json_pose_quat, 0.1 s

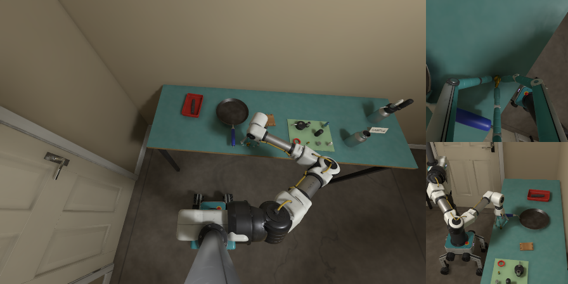R 496 -240 882, 0 0 -100, -99 12 0, 24, tips 0 -20 198, 15 9 197, -15 9 197. Base. Camera 49 -8 1904, 41 1 -91, 1 -100 0
{"arm": {"position": [0.496, -0.240, 0.882], "rotation": [0.002, 0.664, -0.748, 0.001], "gripper": 0.024, "thumb": [0.000, -0.020, 0.198], "index": [0.015, 0.009, 0.197], "middle": [-0.015, 0.009, 0.197]}, "base": [0.000, 0.000, 0.000]}

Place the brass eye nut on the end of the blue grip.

{"arm": {"position": [0.496, -0.238, 0.864], "rotation": [0.001, 0.663, -0.749, 0.002], "thumb": [0.000, -0.024, 0.200], "index": [0.021, 0.012, 0.200], "middle": [-0.021, 0.012, 0.200]}}
